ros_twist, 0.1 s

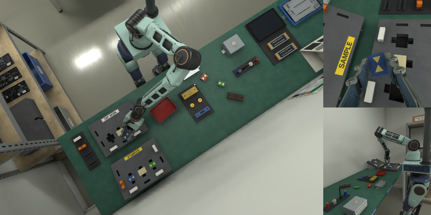R 453 -396 933, 25 -63 -73, -93 -38 0, 35. Base. Camera 544 -196 2123, -10 6 -99, 54 84 0

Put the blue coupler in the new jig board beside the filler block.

twist: {linear: {x: -0.074, y: -0.190, z: -0.047}, angular: {x: -0.01, y: 0.01, z: -0.71}}
gripper: {position: 0.024}
cmd_vel: {linear: {x: 0.000, y: 0.000}, angular: {z: 0.00}}
